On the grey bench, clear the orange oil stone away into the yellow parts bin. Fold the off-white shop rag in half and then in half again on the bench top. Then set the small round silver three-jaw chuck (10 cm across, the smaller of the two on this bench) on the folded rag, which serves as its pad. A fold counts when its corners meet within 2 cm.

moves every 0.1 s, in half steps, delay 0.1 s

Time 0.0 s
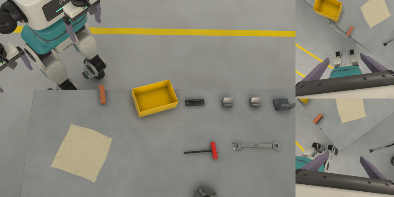C567 R391755375500600500433500426128e318699391 L457742428500600500432500426128e497677492

hold
R502500501
R509500508505504496500
R525502520511510490500
R542500531518518483500e501502498
R556496542526526476500e500502500
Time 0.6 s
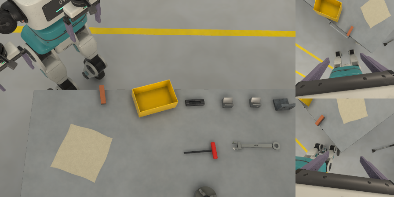C567 R394755377504600503430505429128e319699390 L457742428500600500432500426128e497677492

R572486552536534473500e500504496
R585474560545542469500e500508493
R597456560555550468500e501508491
R606434557564556469500e502510489
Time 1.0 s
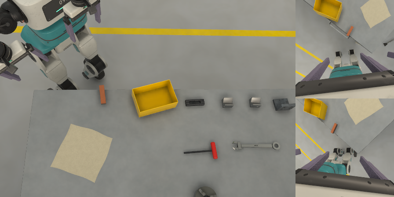C567 R409752388527593525419536454128e319700389 L457742428500600500432500426128e497677492

R611414545575562471500e502510489
R612394525587568474500e500512488
R605378497596572478500e500514488
R597370466604572480500e499516490
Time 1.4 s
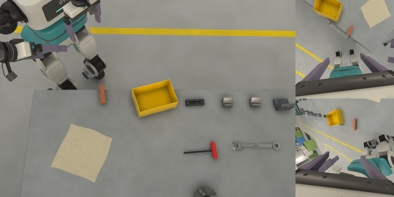C567 R432734398562562548423560521128e320701387 L457741428500600500432500426128e497677492

R586372433611570484500e500516488
R570382400618566489500e501516487
R553400373621562488500e500516488
R534424354620558490500
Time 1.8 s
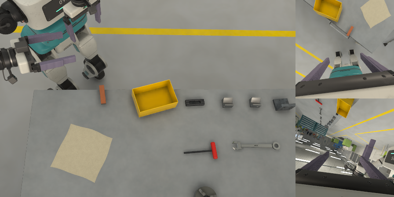C567 R451706384591515539459516590128e320703385 L457742428501600500432500426128e497677492

R518454346618552491500
R502482348614548491500
R493506356605544490500
R485524373595538491500
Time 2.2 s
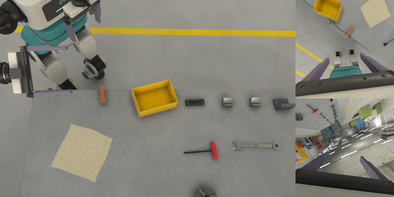C567 R456695352600490501493436577128e321705383 L457742428500600500432500426128e497677492

R480536391585532492500
R479540412571528492500
R482540435555522494500
R485532456543516496500
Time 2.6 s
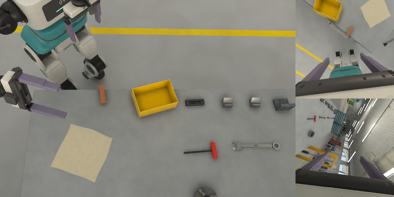C567 R452702328595494471501403522128e321708382 L457742428500600500432500426128e497677492

R489522472527510498500
R494510487512506500500
hold
R502500501
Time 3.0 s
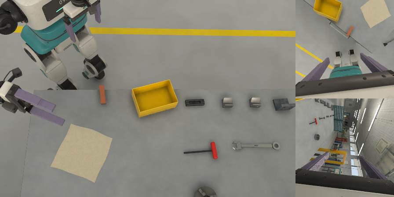C567 R450707321592500462500400500128e321707382 L457742428500600500432500426128e497677492

hold
hold
hold
L495500497498498503500
L489502491496492510500
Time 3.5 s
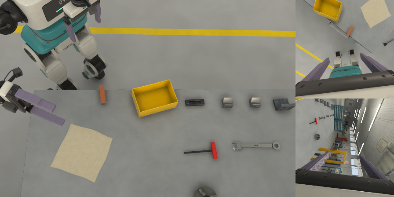C567 R450707321592500462500400500128e321708381 L457742428500600500432500426128e497677492

L484502483493486515500
L478502475493482519500
L471500468490476527500e514508504
L466496460487470532500
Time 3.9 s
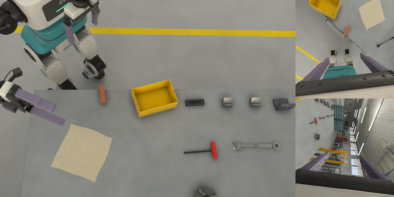C567 R450707321592500462500400500128e321708381 L454742425491599495440491420128e500679492

R500500500 L463488453487464536500
L463480446489458545500
L465472438489454552500e529522514
L473460429490448557500e530522516
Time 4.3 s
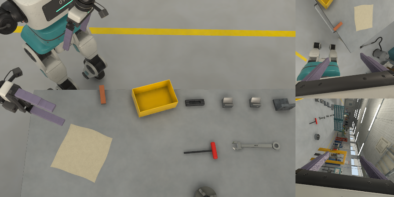C567 R450707321592500462500400500128e321708381 L446740414466592480470470410128e505682493

L484448424492444561500e533526516
L497438418495440568500e534530517
L515428415497436576500
L532418414500434583500
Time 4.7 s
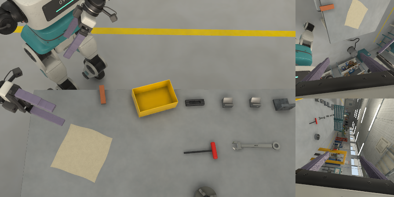C567 R450707321592500462500400500128e321708381 L442729398442568455526464411128e511688497

L552410417503434589500
L569404420508436597500
L586404426512438606500
L601408436515440616500
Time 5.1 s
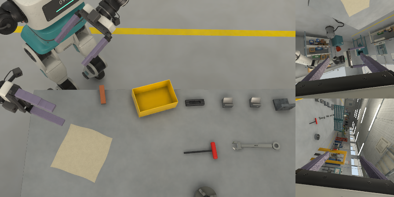C567 R450707321592500462500400500128e321708381 L452709379439528426578505438128e518695500

L613420448517444624500
L621436457520450630500
L624462467520454635500
L624492476521456633500e512528496
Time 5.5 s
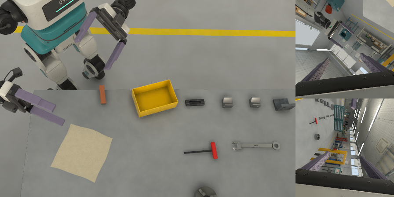C567 R450707321592500462500400500128e321708381 L476692367467495406554581476128e522701502

L613522488521460629500e508520495
L598546497520462623500e508518495
L581568506521462614500e507518493
L567580513522464605500e504516493
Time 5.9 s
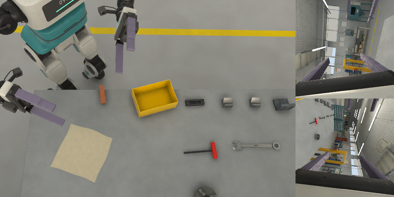C567 R450707321592500462500400500128e321708381 L501695364505497400463593495128e524706501

L550588522522464594500e503514495
L534588528521466584500e503512495
L520584532521468572500
L512578533519472561500
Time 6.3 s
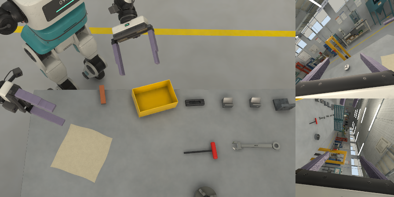C567 R450707321592500462500400500128e321707381 L513714369524525406411545489128e525710501

L502568532518476551500
L498556529515478540500
L497544524514482530500
L497530517511488521500
